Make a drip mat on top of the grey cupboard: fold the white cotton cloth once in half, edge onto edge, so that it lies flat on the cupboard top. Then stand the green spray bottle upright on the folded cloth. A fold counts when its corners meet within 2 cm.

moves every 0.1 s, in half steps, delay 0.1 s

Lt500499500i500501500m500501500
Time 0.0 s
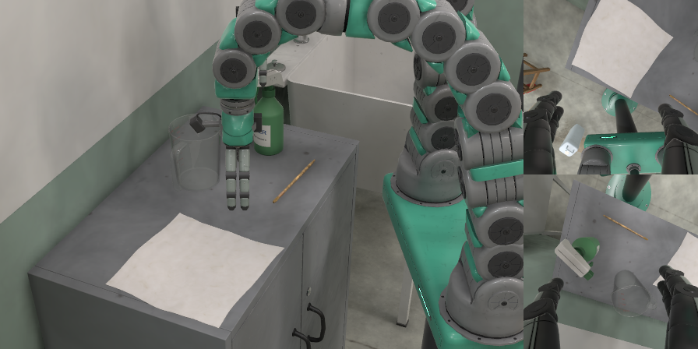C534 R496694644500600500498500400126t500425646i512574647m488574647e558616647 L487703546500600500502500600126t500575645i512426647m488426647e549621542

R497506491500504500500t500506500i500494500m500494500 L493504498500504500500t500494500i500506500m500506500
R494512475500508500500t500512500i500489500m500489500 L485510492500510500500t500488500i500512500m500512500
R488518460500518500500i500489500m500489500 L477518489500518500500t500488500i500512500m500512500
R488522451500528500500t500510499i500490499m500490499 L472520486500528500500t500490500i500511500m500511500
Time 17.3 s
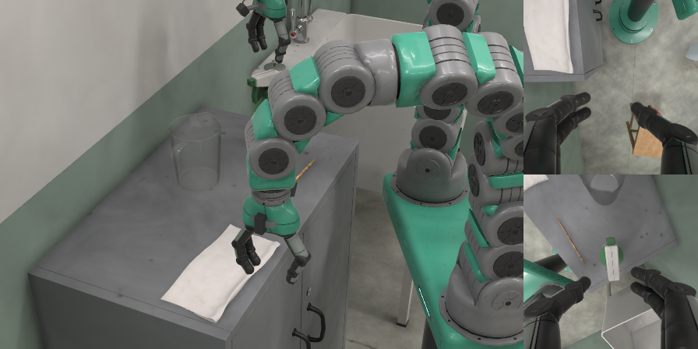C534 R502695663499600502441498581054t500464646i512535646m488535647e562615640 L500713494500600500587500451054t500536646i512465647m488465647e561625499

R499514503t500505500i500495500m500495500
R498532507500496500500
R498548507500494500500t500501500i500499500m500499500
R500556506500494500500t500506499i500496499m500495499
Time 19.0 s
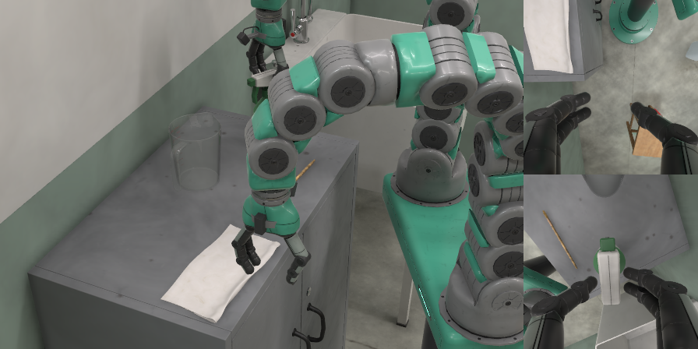C534 R502712664499600502438497578034t500474645i512525646m488525646e558620642 L500713494500600500587500451054t500536646i512465647m488465647e561625499

Rt500504500i500496500m500495500
Rt500504500i500496500m500495500
Rt500504500i500496500
Rt500504500i500496500m500495500
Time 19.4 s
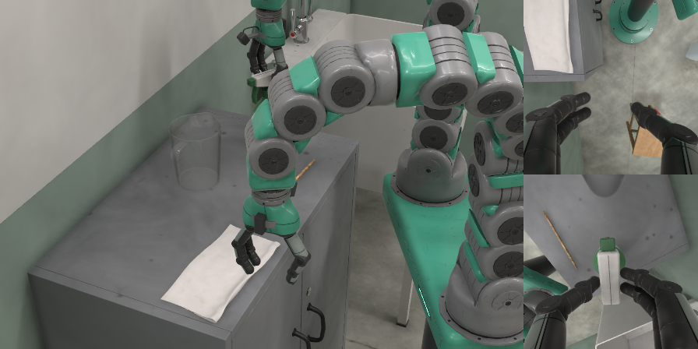C534 R502712664499600502438497578024t500478645i512520646m488519646e558620642 L500713494500600500587500451054t500536646i512465647m488465647e561625499

Rt500499500i500496500m500501500
Rt500504499i500498499m500497499
Rt500513495i500491497m500490496
Rt500522491i500485494m500483494
Rt500524489i500482493m500481493
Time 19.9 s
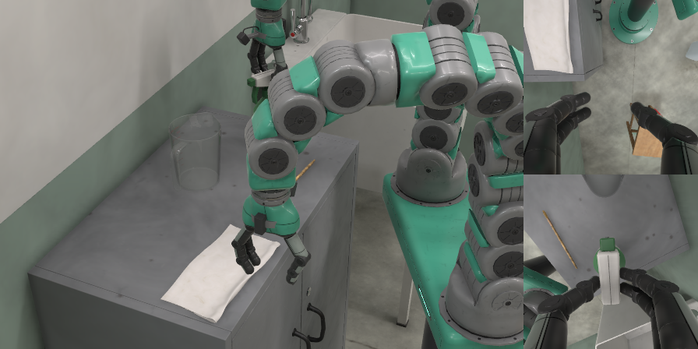C534 R502712664499600502438498578020t500480645i512518646m488518646e558620642 L500713494500600500587500451054t500536646i512465647m488465647e561625499

hold
R500494500i500482493
R500482500
R500468500
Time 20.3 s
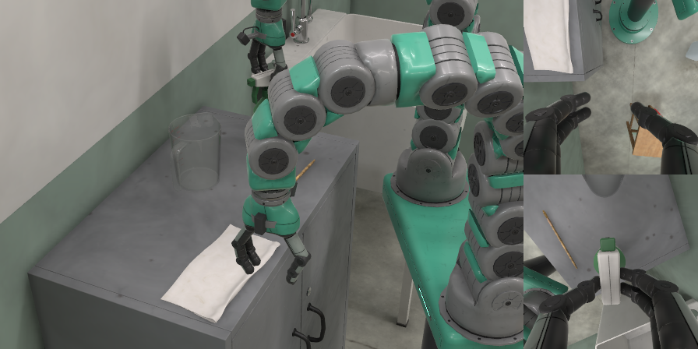C534 R502712664499600502438498578018t500482645i512517646m488517646e558620642 L500713494500600500587500451054t500536646i512465647m488465647e561625499

R500458500
R500458500
R500466500
R500478500
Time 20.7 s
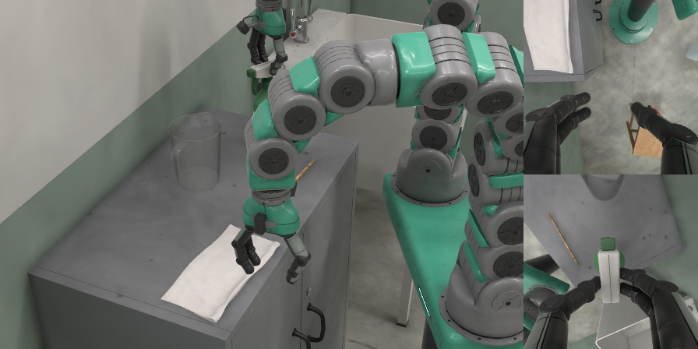C534 R502705664498600502438497578018t500482645i512517646m488517646e560618641 L500713494500600500587500451054t500536646i512465647m488465647e561625499

hold
hold
hold
hold
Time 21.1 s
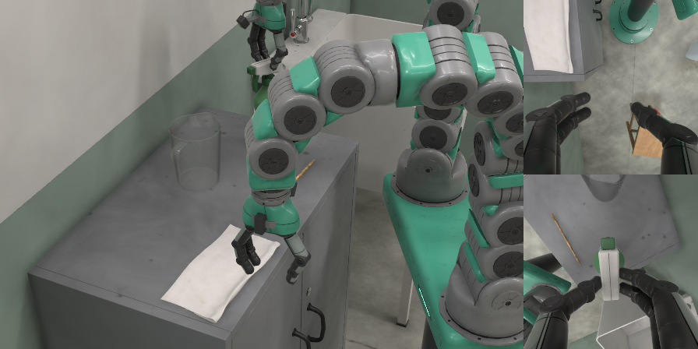C534 R502703664499600502438498578018t500482645i512517646m488517646e560617641 L500713494500600500587500451054t500536646i512465647m488465647e561625499

hold
R501496483
R500496464
R501498441
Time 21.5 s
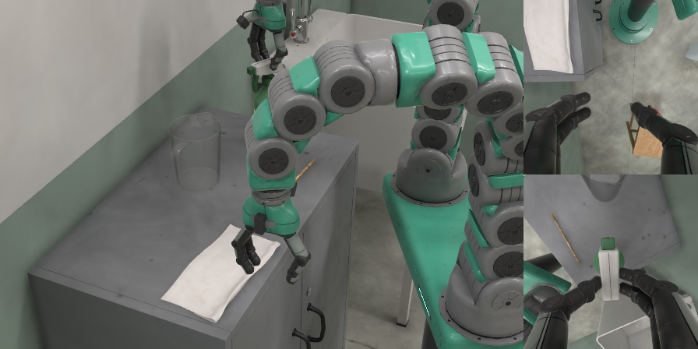C534 R502702663499600502438498578018t500482645i512517646m488517646e560617641 L500713494500600500587500451054t500536646i512465647m488465647e561625499

R501498423
R503498408
R504498399
R503500396
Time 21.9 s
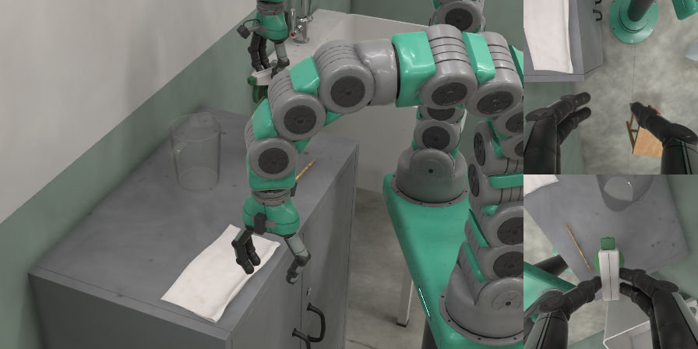C534 R502702648498600503438497578018t500482645i512517646m488517646e563617630 L500713494500600500587500451054t500536646i512465647m488465647e561625499

R500498394
R496498394
R493498393
R491498393
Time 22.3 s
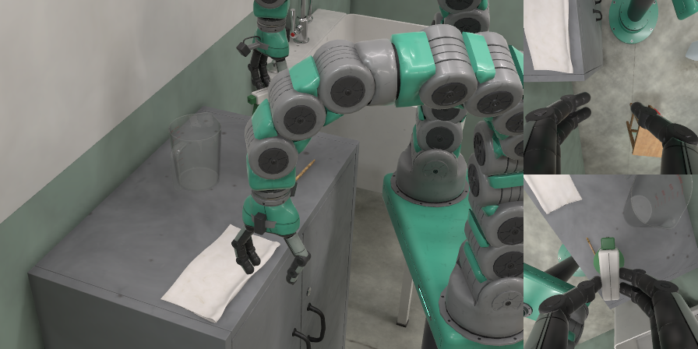C534 R502702627498600503438497578018t500482645i512517646m488517646e565619616 L500713494500600500587500451054t500536646i512465647m488465647e561625499

R487498394
R481498394
R477500396
R472500398
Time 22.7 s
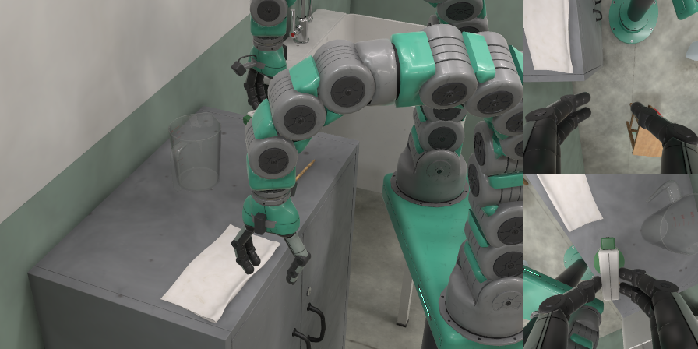C534 R500702605498600503438497578018t500482645i512517646m488517646e563622604 L501713494500600500587500451054t500536646i512465647m488465647e561625499

R468498399
R462500401
R458500400
R455500403
